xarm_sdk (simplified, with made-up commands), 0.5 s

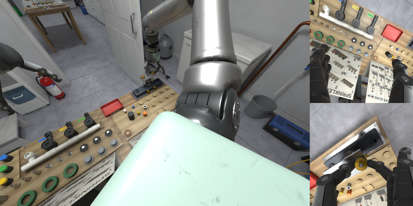R 464 -615 138, 0 1 -100, -75 -66 -1, 21, tips 0 -21 144, 23 84 143, 0 18 146, -23 77 145. L 556 -67 363, 0 0 -100, 0 -100 0, 126, tips 0 76 145, 23 -74 147, 0 -74 147, -23 -74 147. Camera 95 -66 623, 33 -52 -79, -84 -54 0
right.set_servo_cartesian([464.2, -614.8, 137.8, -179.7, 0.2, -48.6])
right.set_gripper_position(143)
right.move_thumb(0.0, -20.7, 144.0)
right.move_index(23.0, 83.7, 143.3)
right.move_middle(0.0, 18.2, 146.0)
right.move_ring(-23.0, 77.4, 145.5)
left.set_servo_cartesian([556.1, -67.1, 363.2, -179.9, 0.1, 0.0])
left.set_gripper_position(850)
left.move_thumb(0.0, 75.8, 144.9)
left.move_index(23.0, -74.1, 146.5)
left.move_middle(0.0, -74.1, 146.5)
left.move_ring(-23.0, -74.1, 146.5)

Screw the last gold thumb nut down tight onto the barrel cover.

right.set_servo_cartesian([464.1, -615.8, 136.4, -179.8, 0.4, -59.0])
right.set_gripper_position(41)
right.move_thumb(0.0, -7.0, 139.5)
right.move_index(23.0, 88.3, 139.2)
right.move_middle(0.0, -2.3, 137.2)
right.move_ring(-23.0, 77.3, 145.6)
left.set_servo_cartesian([556.7, -67.4, 362.8, -179.8, 0.1, -0.1])
